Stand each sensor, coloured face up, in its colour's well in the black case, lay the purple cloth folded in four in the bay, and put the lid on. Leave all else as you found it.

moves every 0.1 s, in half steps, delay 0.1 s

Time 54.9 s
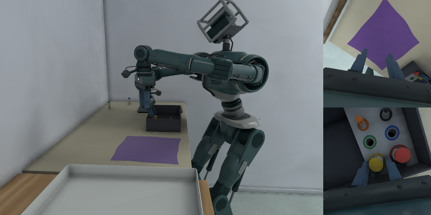C515 R490604587534594492478499402039e489548664 L481563496499600501461499592046e553522474

R500478500
R499456502500500500513
R494436514501496502500
R490424530501492502500
R480444560501480502500
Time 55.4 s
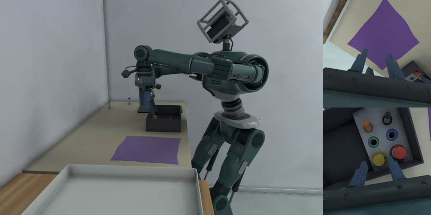C515 R489593589533594492480499402052e488545665 L481563496499600501461499592046e553522474

R469474588501464502500
R462494598499458504500
R459498597499460504500
R462498598501462504500
R459498603501460504500
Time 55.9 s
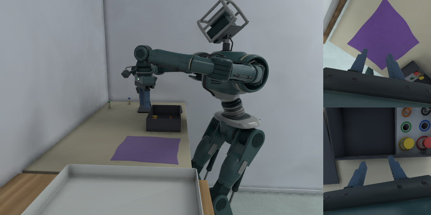C515 R481588610531595501510498401052e495540678 L481563496499600501461499592046e553522474

R460498599499460504500
R459498597499460504500
R459498597499460504500
R460500599499460504500
R460502599499460504500
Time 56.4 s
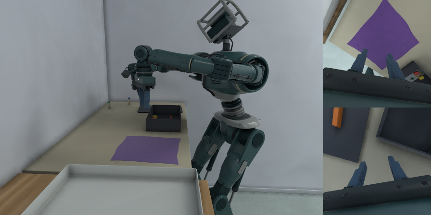C515 R468587641524596512549498413052e504537690 L481563496499600501461499592046e553522474

R460502599499460504500
R459500597497460503500
R457500596497460503500
R457500596497460505500
R459498595497460505500
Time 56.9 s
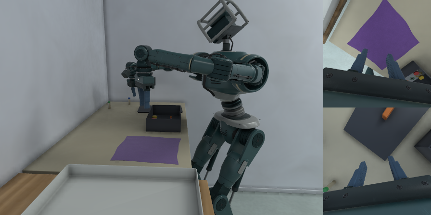C515 R457587668515597517578498438052e513535697 L481563496499600501461499592046e553522474

R461498595497460503500
R459500595496460501500
R459498597497460503500
R461498596497460503500
R461500596498462501500
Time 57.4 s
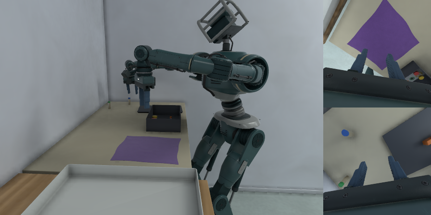C515 R446587695507598517596498471052e516535700 L481563496499600501461499592046e553522474

R459506595498462501500
R461520588497462503500e474500482 Le502500499
R466532576496462501500
R476540548498474501500
R487546520
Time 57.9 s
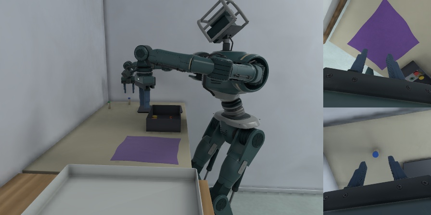C515 R436592719501599514600498505052e510535695 L481563496499600501461499592046e553522474

R493530506
hold
R499500498501500502500
hold
hold
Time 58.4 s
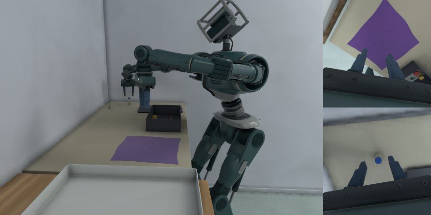C515 R435597720500599515600499507052e508537693 L481563496499600501461499592046e553522474

R504520499500500500478
R508538498
R505540496
R501534498
R499522498
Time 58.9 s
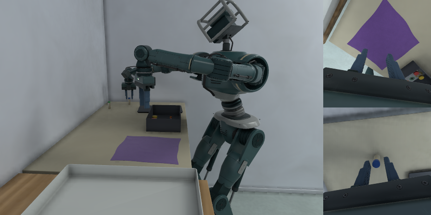C515 R436604720500599515600499507030e509539694 L481563496499600501461499592046e553522474

hold
hold
R500498500500500500470
hold
R500500500
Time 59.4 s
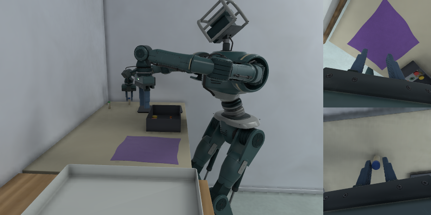C515 R436606720500599515600499507022e508540693 L481563496499600501461499592046e553522474

hold
hold
hold
R502474499
R501446498499502498500
R504422491500506500500
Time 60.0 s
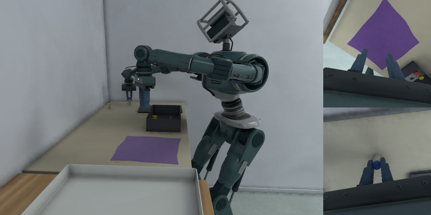C515 R436604720500599515600499507017e509539694 L481563496499600501461499592046e553522474

R506412477500506500500
R518420455500506500500
R532440430499506498500
R541466411499506498500
R543488402499506498500
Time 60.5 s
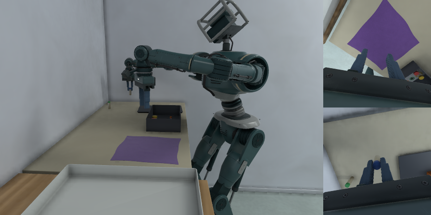C515 R440583710501599515600499502017e515534699 L481563496499600501461499592046e553522474

R543498396499506498500
R543500396499506498500
R545500397498506499500
R548500399498504499500
R547502397499504498500
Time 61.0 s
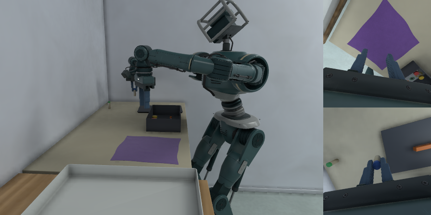C515 R452581683502599515600499496017e521533703 L481563496499600501461499592046e553522474

R545502396499506498500
R543502396498506499500
R545502397498506499500
R546502399e464502477 Le502500499
R544502400499504498500e457500473
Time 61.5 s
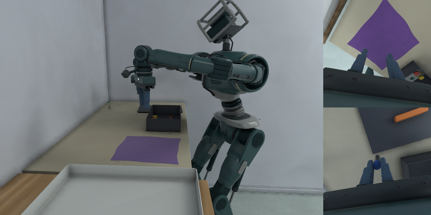C515 R465581655503599515600499491017e517534700 L481563496499600501461499592046e553522474

R544498398500506500500
R544498398500506500500
R542498400498506499500
R545500402498504499500
R547502401500504500500
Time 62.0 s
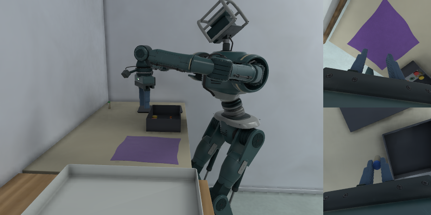C515 R477580627503599515599499486017e503535689 L481563496499600501461499592046e553522474

R548502399500506500500e442502423
R545500397499506498500e445500412
R544500398499506498500e451488408
R544502400498506501500e458482406
R544504400498504501500
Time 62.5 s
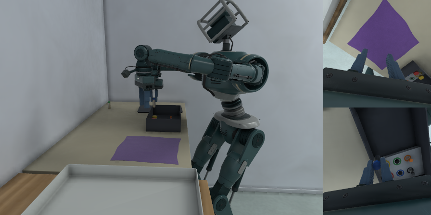C515 R490581599505599515598498482017e488535666 L481562496499600501461499592046e553522474

R544504400498504501500e473490393
R541512405500506500500e483482399 Le498496501
R530538431e491500426
R518564460
R506566486
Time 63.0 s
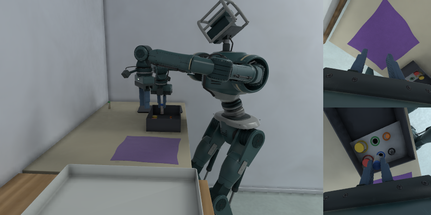C515 R501585574505599515597499477017e481533639 L481563495499600501461499592046e553522474

R502552499
R501528502
hold
hold
R500500500
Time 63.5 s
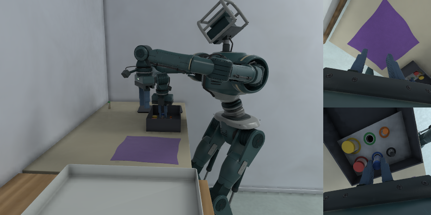C515 R502596572505599514597498477017e482539637 L481563496499600501461499592046e553522474

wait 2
R498502501
R501506502
R501508502
R500510500
R500510500
R500510500
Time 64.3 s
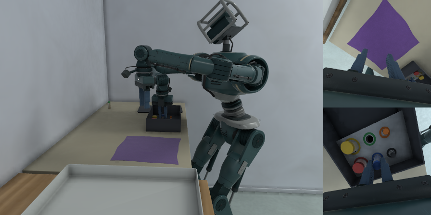C515 R502598572505599514597498477017e482540637 L481563496499600501461499592046e553522474

R500510500
R500510500
R500512500
R500512500
R500510500
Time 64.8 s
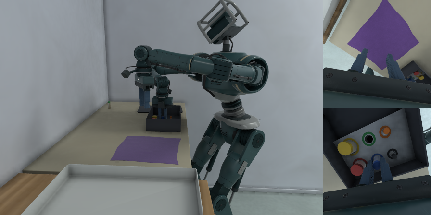C515 R502601572505599515597498477017e482541637 L481563496499600501461499592046e553522474

R500510500
R500510500
R500510500
R500510500
R500510500
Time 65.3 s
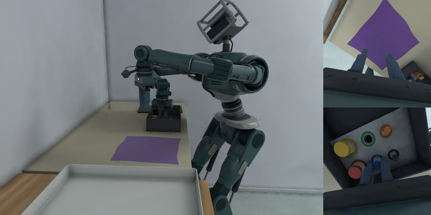C515 R502604572505599514597498477017e482543637 L481563496499600501461499592046e553522474

R500510500
R500500500
hold
hold
hold
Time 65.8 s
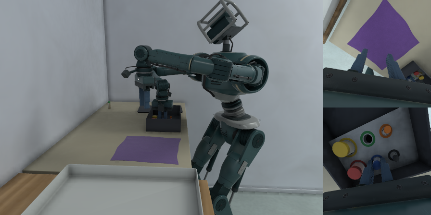C515 R502605572505599514597498477017e482543637 L481563496499600501461499592046e553522474

hold
hold
R500500500500500500515
R500500500500500500510
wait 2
R502492501
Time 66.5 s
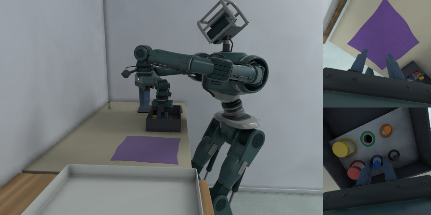C515 R502605572505599514597499477027e482543637 L481563496499600501461499592046e553522474

R502472501
R497448505500500500525
R484426517500496500500
R469426538502490499500
R449456562506480498500
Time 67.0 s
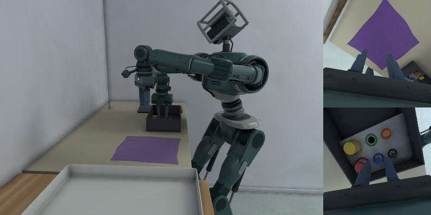C515 R502596573505599514598499478031e482538639 L481563496499600501461499592046e553522474

R434486581508474498500
R427498587506472500500
R429500587506472500500
R431500584506472500500
R427500586508472500500
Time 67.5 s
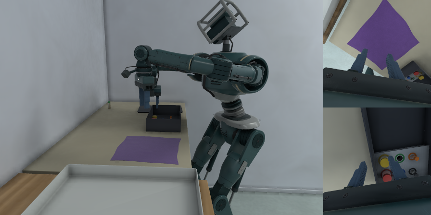C515 R484588595501598520600498502052e485534660 L481563496499600501461499592046e553522474

R428498583509472502500
R426498584507472502500e528490552
R426500584507472502500e526492549
R426500582507472502500e527498544
R428500581505472503500e525498536
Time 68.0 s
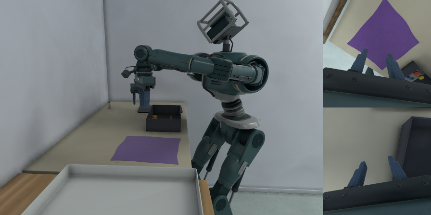C515 R463588618494596526596498528052e493532675 L481563496499600501461499592046e553522474

R426498582506470505500e528496538
R428498583506470505500
R428500583507472502500
R426500582507472504500
R424500582506472505500
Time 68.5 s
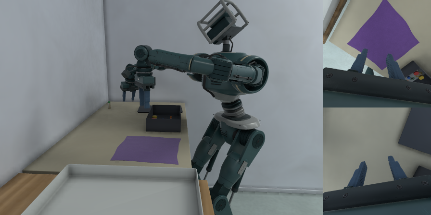C515 R443588641485595528585498553052e499532685 L481563496499600501461499592046e553522474

R426500584506472505500
R427500586506472505500
R427498586504472505500
R426496582504472507500
R425496580504472507500
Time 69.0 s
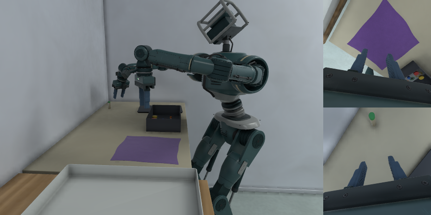C515 R423588665474593527568498573052e502533688 L481563496499600501461499592046e553522474

R426504575504472505500
R429522572504472505500
R441538563502474508500
R463546538
R483542513501496502500e486510481
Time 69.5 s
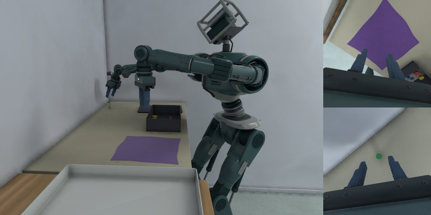C515 R404592686463590522547498588052e498536683 L481563496499600501461499592046e553522474

R494524500
hold
R500500500
hold
R500504500500500500478
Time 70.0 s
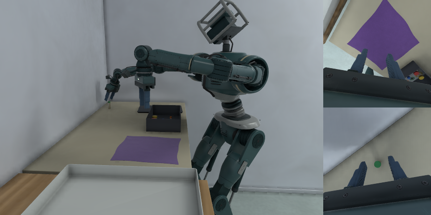C515 R402597688462590521546498589052e496538681 L481563496499600501461499592046e553522474

R499520498
R499534498
R499538498
R499532498
R500516500
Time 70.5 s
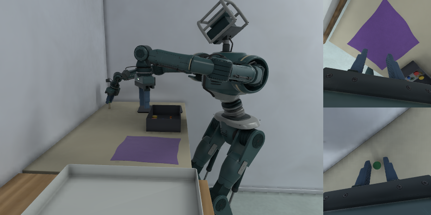C515 R402604688462590521546498589030e496540679 L481563496499600501461499592046e553522474

hold
R502500499500500500470
hold
hold
hold
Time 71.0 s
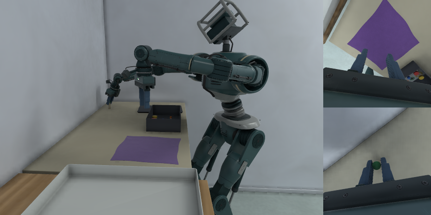C515 R402606688462590521546498589018e495541679 L481563496499600501461499592046e553522474

hold
hold
R500476500
R500450500
R507426494
R514412483500502500500
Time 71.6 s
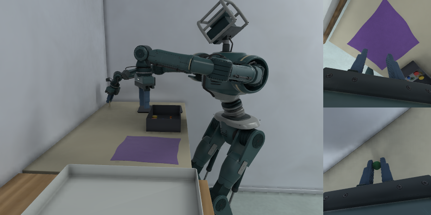C515 R402600688462590521546498589017e496539680 L481563496499600501461499592046e553522474

R532416468500504500500
R550432448500504500500
R563462436500504500500
R573486429500504500500
R575500427
